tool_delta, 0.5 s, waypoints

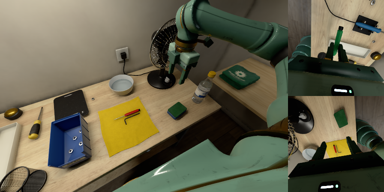R 136 303 366, 0 100 0, 42 0 -91, 65. L -642 372 -35, 0 100 1, -50 -1 86, 15. Base. Head -25 50. Camera 555, 0 77 64, 100 0 0

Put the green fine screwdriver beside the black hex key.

R500500500 L392517502500500567494 B500500500
